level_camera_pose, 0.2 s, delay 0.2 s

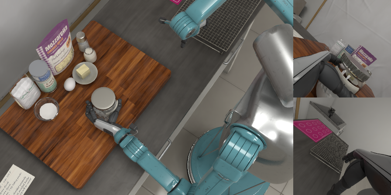R 176 1181 737, 0 100 0, 66 0 75, 96, tips 15 -12 123, 21 106 124, 4 106 125. L -162 1284 502, -11 11 99, 99 0 11, 96, tips 15 16 120, 21 -103 125, 4 -94 125. Camera 1395, 0 93 38, 100 0 0
R544795434500600500566500575096t500500500i500500500m500500500 L459821375489511599599500511096t500500500i500500500m500500500

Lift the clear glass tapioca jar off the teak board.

R544795434500600500570500571096 L460820376489511599599500511080t501454503i499533503m500518498
